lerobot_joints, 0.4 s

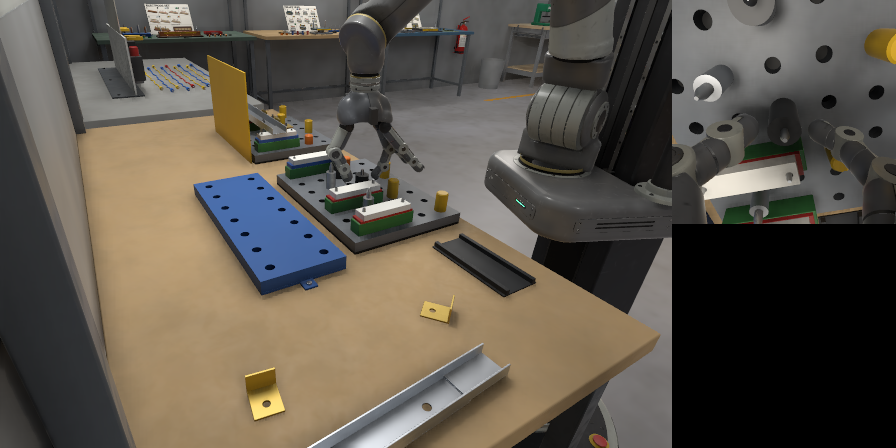R joints -37 13 -55 127 -1 56 130, 439 -95 937, -3 0 -100, -99 -14 3, 43, tips 0 -34 176, 30 120 162, 0 32 178, -30 122 160. Torso joints 699. Base. Camera 614 757 1282, -12 -87 -48, -99 12 3
{"j1.pos": -36.9, "j2.pos": 12.7, "j3.pos": -54.9, "j4.pos": 127.1, "j5.pos": -1.0, "j6.pos": 55.7, "j7.pos": 129.9, "grip.pos": 28, "thumb_x.pos": 0.0, "thumb_y.pos": -34.4, "thumb_z.pos": 175.8, "index_x.pos": 30.3, "index_y.pos": 119.6, "index_z.pos": 161.6, "middle_x.pos": 0.0, "middle_y.pos": 31.7, "middle_z.pos": 177.9, "ring_x.pos": -30.3, "ring_y.pos": 121.5, "ring_z.pos": 159.9, "t1.pos": 698.9, "forward.pos": 0.0, "left.pos": 0.0, "turn_left.pos": 0.0}

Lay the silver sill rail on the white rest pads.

{"j1.pos": -45.2, "j2.pos": 6.7, "j3.pos": -55.3, "j4.pos": 125.3, "j5.pos": -9.6, "j6.pos": 61.6, "j7.pos": 140.8, "grip.pos": 29, "thumb_x.pos": 0.0, "thumb_y.pos": -35.0, "thumb_z.pos": 175.6, "index_x.pos": 30.3, "index_y.pos": 124.6, "index_z.pos": 157.6, "middle_x.pos": 0.0, "middle_y.pos": 32.0, "middle_z.pos": 178.0, "ring_x.pos": -30.3, "ring_y.pos": 125.5, "ring_z.pos": 155.9, "t1.pos": 698.9, "forward.pos": 0.1, "left.pos": 0.0, "turn_left.pos": 0.0}
